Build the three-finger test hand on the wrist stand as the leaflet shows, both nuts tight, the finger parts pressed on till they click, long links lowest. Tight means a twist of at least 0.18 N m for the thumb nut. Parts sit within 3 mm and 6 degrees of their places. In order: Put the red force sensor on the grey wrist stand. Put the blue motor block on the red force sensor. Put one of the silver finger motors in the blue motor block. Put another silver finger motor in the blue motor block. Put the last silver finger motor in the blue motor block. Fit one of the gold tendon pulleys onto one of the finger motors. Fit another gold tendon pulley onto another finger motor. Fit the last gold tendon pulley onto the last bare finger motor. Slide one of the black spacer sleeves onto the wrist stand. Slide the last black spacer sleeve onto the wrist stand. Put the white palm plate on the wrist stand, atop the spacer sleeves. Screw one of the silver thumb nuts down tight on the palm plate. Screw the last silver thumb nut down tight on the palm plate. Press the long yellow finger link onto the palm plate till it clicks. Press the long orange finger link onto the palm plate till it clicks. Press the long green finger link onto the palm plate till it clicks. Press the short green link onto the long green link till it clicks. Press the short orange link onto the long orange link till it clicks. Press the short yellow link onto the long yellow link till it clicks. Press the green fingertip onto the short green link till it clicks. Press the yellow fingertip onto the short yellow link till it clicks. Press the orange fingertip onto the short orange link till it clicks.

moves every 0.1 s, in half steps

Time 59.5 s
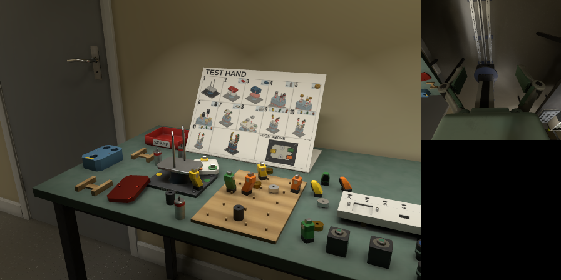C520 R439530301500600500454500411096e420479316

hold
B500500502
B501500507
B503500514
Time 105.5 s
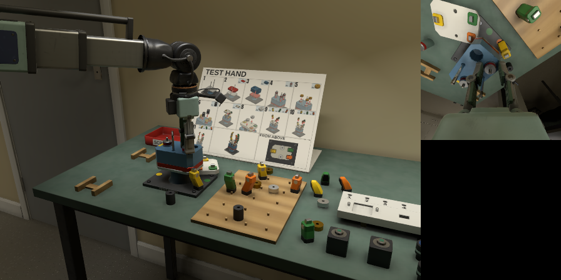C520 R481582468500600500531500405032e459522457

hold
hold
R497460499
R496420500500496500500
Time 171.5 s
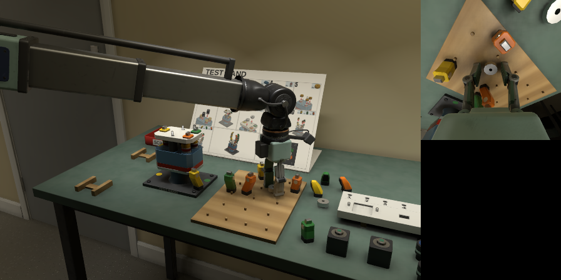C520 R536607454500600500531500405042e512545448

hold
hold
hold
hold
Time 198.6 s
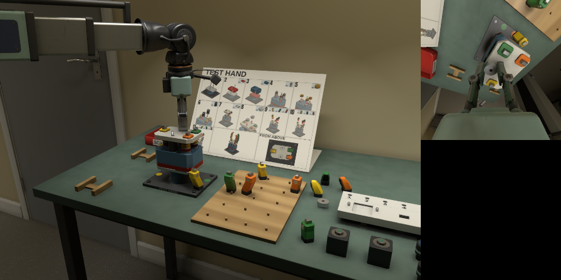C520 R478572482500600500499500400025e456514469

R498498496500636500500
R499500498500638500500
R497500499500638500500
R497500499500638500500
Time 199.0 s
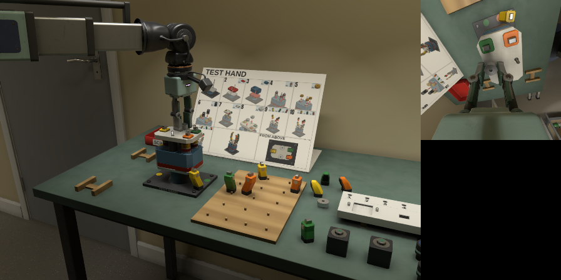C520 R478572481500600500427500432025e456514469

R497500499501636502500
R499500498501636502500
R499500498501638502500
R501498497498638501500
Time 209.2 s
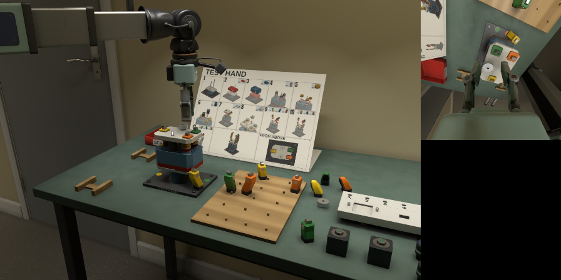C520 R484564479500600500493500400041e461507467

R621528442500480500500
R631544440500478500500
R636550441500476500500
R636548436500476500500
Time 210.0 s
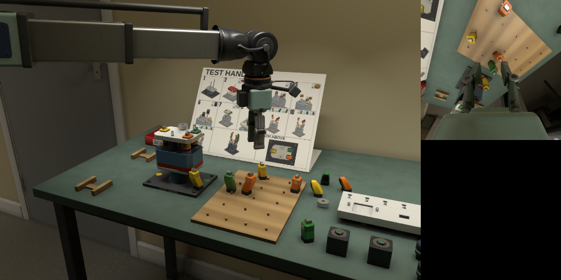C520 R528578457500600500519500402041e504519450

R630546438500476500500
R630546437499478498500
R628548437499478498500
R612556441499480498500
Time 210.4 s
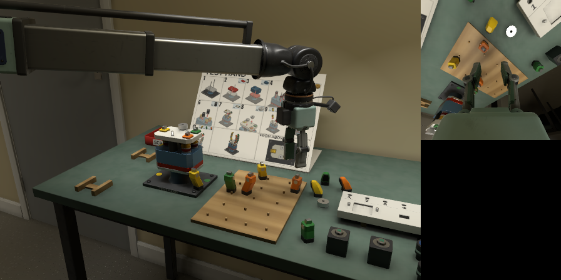C520 R550586447500600500532500405041e526526441

R594562449500484500500
R563568464500490500500
R538568476499494498500
R518556486
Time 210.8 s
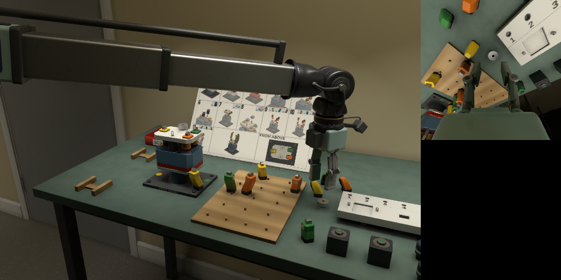C520 R563597439499600500539500408041e539536435

R508542493
R503524497
R500512500
hold
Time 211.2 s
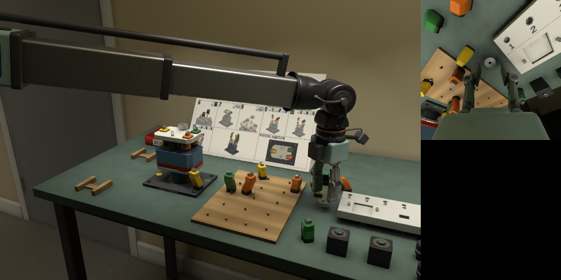C520 R564602438500600500540500408041e539541434

hold
hold
R501518502
R502534504501498502500
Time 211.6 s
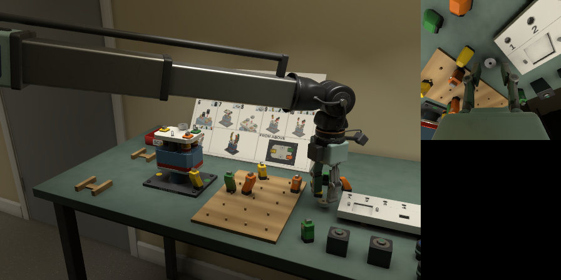C520 R564604439500600500540500408041e539542434

R503540503
R503530501
R500516500
hold
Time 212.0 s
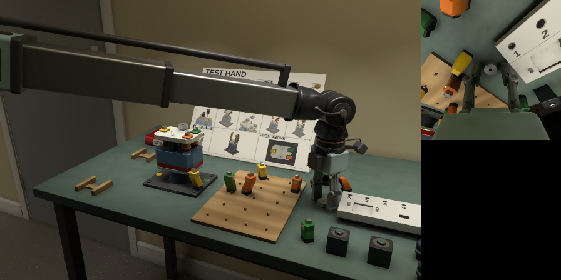C520 R564609439499600500541500409041e540547434

R500502500
R500500500500500500460
hold
hold
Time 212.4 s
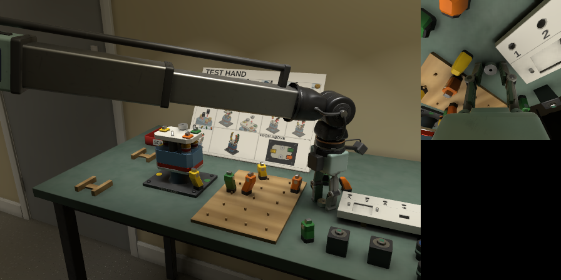C520 R564609439499600500541500409026e540547434

hold
hold
hold
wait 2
R500470500
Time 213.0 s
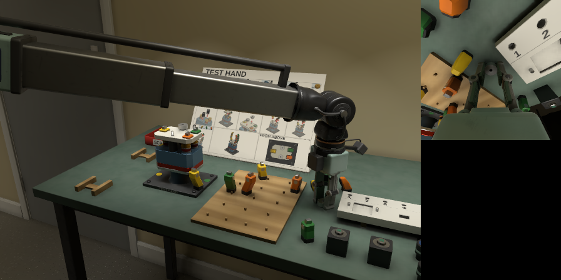C520 R564609439499600500541500409024e540547434

R498438501500498500500
R486408503500490500500
R470398510500478500500
R444404521500462500500
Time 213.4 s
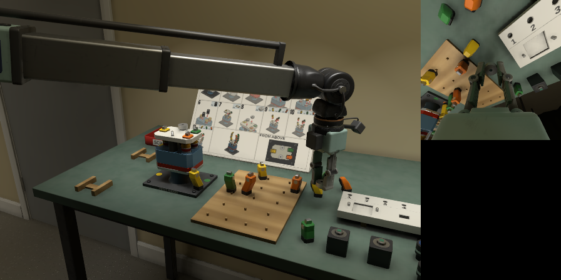C520 R561594440500600500548500412024e538536435

R421416530500446500500
R396430536500430500500
R380444540500420500500
R372450541500412500500
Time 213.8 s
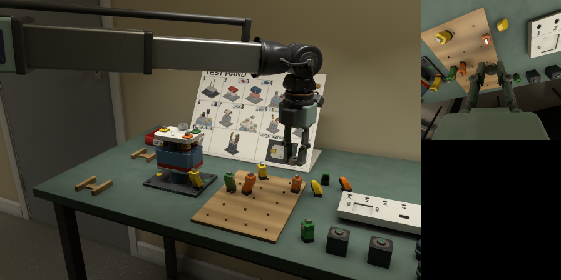C520 R544582446500600500579500439024e522524440

R370456542500410500500
R368460543500408500500
R367464545500408500500
R365462546500408500500
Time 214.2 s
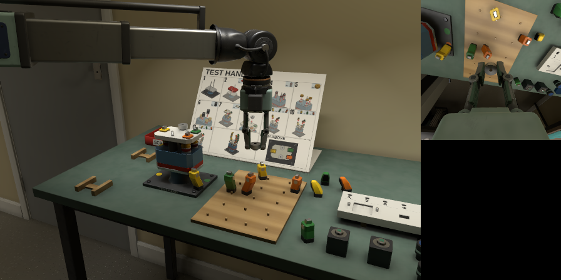C520 R521575454501600500599499488024e500517446

R367460543500408500500
R364458542498408501500
R363458540499410503500
R366458542501410502500
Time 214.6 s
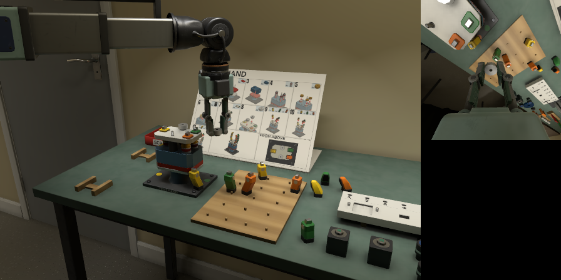C520 R497568461501600499591500541024e477511452

R370458542501410502500
R373460543500410500500
R380466544500414500500
R410488534501434502500
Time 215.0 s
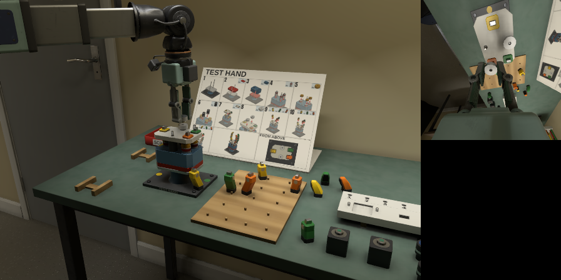C520 R476561468501600499558500581024e456505457

R446514520501456502500
R476528510501476502500
R489526505
R494514502
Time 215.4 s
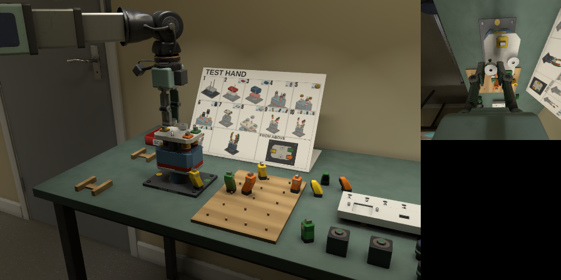C520 R471565470500600500545500589024e449508459

hold
hold
hold
R500502500
R501506497
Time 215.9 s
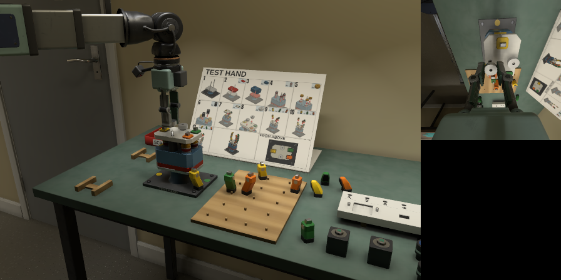C520 R471566470500600500545500589024e449508459

R502510495
R504512494
R505514496
R502514499
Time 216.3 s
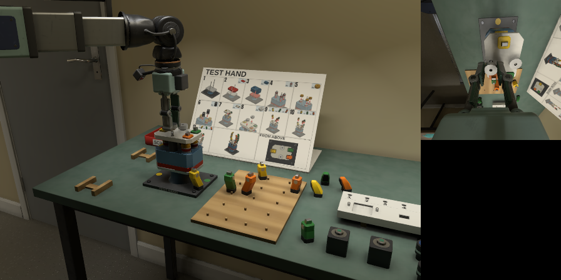C520 R471568470500600500545500589024e449510458

R500514500
R500514500
R502514499
R502516499
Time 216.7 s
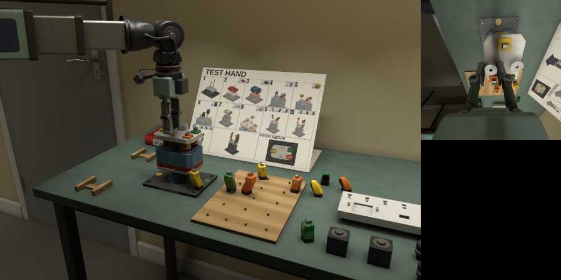C520 R471570470500600500545500589024e449512458

R502512499
hold
hold
R504504498499546498500
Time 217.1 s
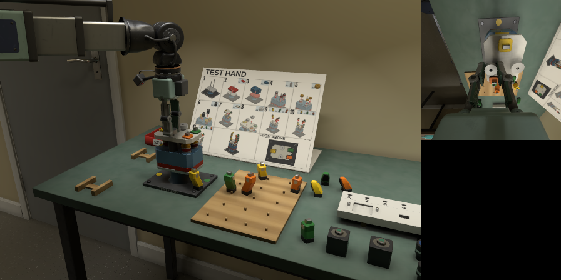C520 R471571470500600500546500589024e449513458

R504504498499592498500
R504504498499628498500
R503504497499638498500
R503502497499640498500
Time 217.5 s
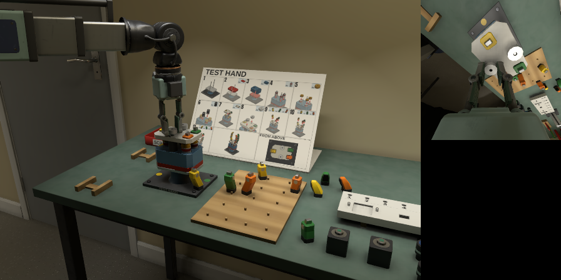C520 R471571470500600500593500538024e449513458

R503502497499640498500
R503502497499640498500
R502502495499640498500
R502502495499642498500
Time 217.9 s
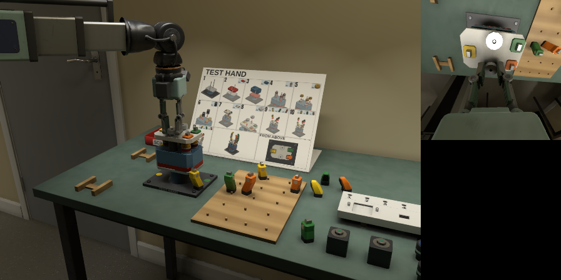C520 R472571470500600500591500458024e450513458

R502502495499642498500
R502502495499642498500
R503500497499640498500
R501502497499640498500
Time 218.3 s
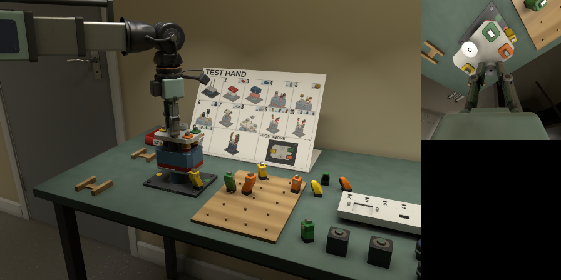C520 R472571470500600500531500405024e450513458

R501502497499642498500
R501502497500642500500
R501502497500642500500
R501502497500640500500
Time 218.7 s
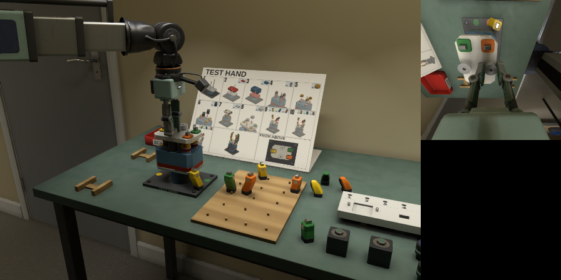C520 R472571469500600500450500413024e450513458

R501502497500640500500
R501502497500640500500
R502502499500640500500
R502502499500640500500
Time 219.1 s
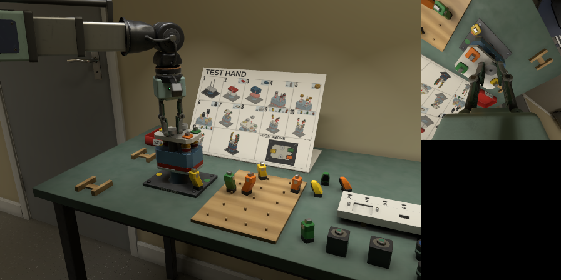C520 R472571469500600500402500478024e449513458

R502502499500640500500
R502500499500640500500
R502500499500634500500
R502500499500610500500
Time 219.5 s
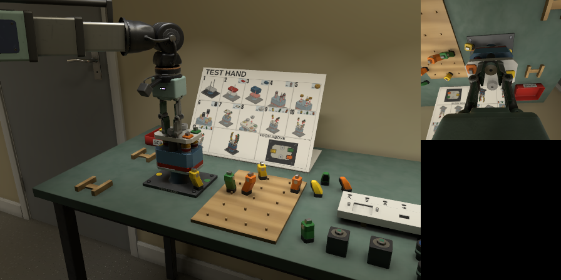C520 R471571469500600500417500555024e449513458

R502502499500582500514
R502502499500546500511
R502500499500522500500
hold
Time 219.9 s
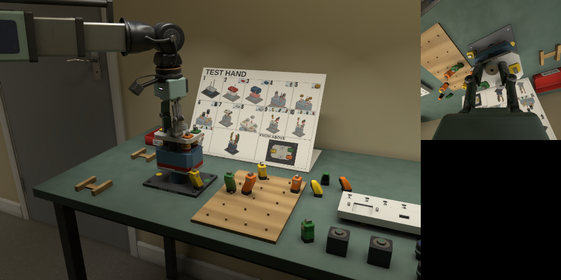C520 R472571469500600500435500576035e449513458

hold
hold
R501500502500452500500
R501500502500402500500
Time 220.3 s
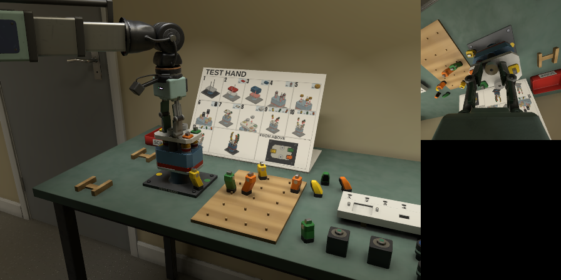C520 R472571469500600500426500567035e449513458

R502500504498366501500
R501502502498356501500
R501502502498354501500
R500502500500352500500
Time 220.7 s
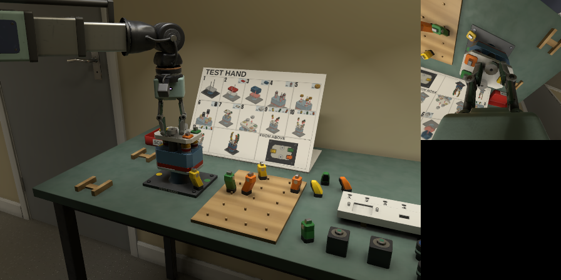C520 R472572469500600499401500489035e450513459

R500500500501352502500
R500500500501352502500
R500500500498354501500
R500500500500354500500
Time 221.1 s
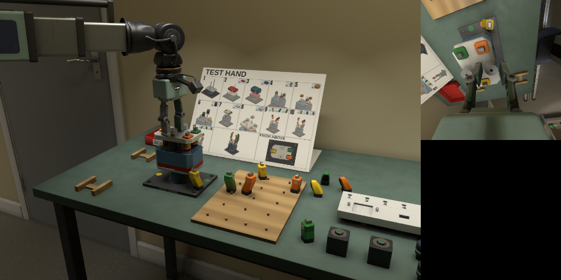C520 R472572470500600499444499417035e450513459

R500500500500354500500
R500500500499352503500
R500500500498352501500
R500500500498352501500
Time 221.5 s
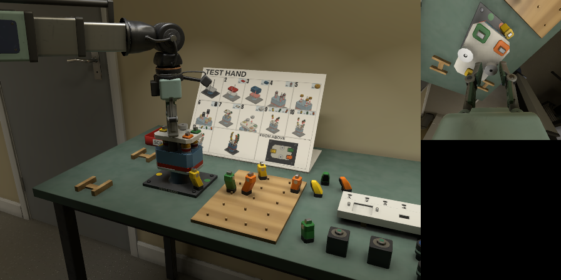C520 R472572470500600499527499404035e450513459

R500500500500354500500
R500500500500354500500
R500500500501354502500
R499500498498352501500
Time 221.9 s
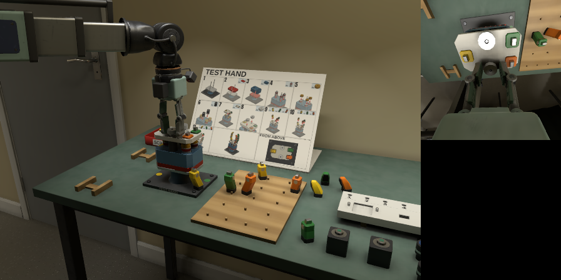C520 R472572470501600499591499459035e449513458

R500500500498352501500
R502500499498352501500
R501500502500352500500
R500500500501354502500
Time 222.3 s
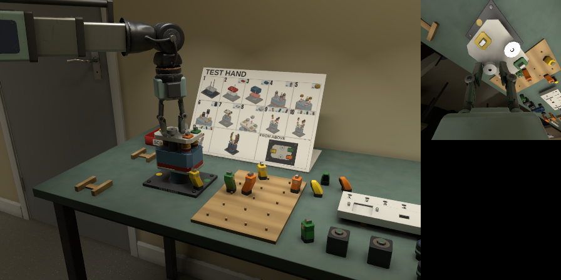C520 R472572470501600500590499543035e449513458

R498500501500354500500
R499500498498354501500
R500500500498352501500
R500500500498358501500
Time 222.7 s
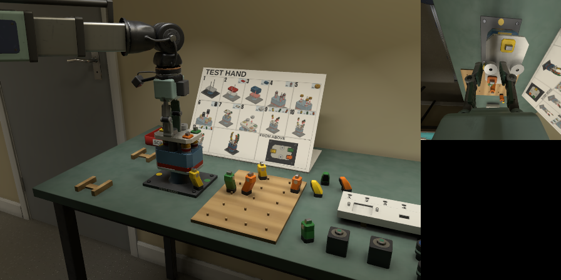C520 R472572469501600500525500597035e449513458

R500500500501384502500
R500500500500416500465
R500500500500452500500
hold
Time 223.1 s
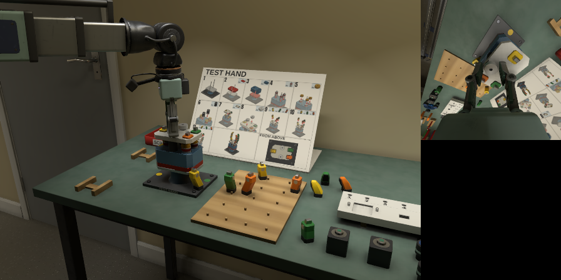C520 R472571469501600500478500598028e449513458

hold
hold
hold
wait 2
R500502500500546500500
